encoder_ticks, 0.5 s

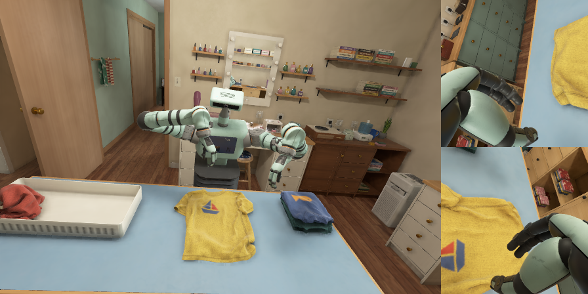R joints 117 66 -67 106 134 -99 62, 484 -101 1086, -17 -14 -98, 76 61 -22, 36, tips 13 16 104, 18 64 105, 4 64 105. L joints 100 53 -41 74 117 -111 32, 636 171 1090, 2 15 -99, -72 69 9, 32, tips 13 -17 105, 18 -62 105, 3 -63 105. Torso joints 158. Base. Camera 1277 -150 1514, -91 12 -41, 8 99 11
3382,2795,1291,3251,3575,918,2753,36,13,16,104,18,64,105,4,64,105,3180,2646,1579,2893,3375,790,2409,32,13,-17,105,18,-62,105,3,-63,105,158,0,0,2048

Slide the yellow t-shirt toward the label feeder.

3352,2840,1334,3343,3567,963,2713,35,13,15,104,18,63,105,3,63,105,3124,2628,1619,2900,3356,825,2244,31,13,-18,104,18,-60,105,3,-62,105,158,0,0,2048
